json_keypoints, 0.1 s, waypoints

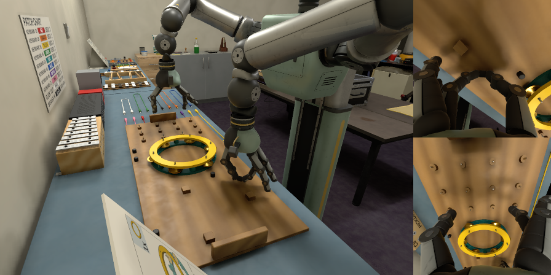R 506 -191 938, 0 0 -100, -100 9 0, 100, tips 0 -60 145, 23 100 131, 0 58 147, -23 103 129. L 447 231 860, -1 3 -100, 63 -78 -3, 8, tips 0 15 145, 23 -79 145, 0 -12 146, -23 -86 142. Base. Camera 769 685 1239, -39 -81 -43, -90 44 0
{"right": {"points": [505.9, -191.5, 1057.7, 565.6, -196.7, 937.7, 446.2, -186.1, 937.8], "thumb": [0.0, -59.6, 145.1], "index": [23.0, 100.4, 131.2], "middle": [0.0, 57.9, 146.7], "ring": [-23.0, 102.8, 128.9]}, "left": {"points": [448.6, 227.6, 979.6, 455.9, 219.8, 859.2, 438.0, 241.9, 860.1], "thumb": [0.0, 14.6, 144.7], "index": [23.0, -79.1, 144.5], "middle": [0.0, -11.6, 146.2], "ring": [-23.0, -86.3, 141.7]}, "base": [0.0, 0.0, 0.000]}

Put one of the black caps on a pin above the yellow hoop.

{"right": {"points": [506.0, -191.7, 1057.6, 565.5, -197.5, 937.6, 446.2, -185.7, 937.7], "thumb": [0.0, -60.0, 145.1], "index": [23.0, 103.4, 128.2], "middle": [0.0, 58.3, 146.7], "ring": [-23.0, 102.7, 129.0]}, "left": {"points": [448.7, 227.6, 983.8, 453.2, 223.1, 863.6, 440.6, 238.7, 864.2], "thumb": [0.0, 8.1, 142.7], "index": [23.0, -78.7, 144.5], "middle": [0.0, -1.9, 142.4], "ring": [-23.0, -86.9, 141.4]}}
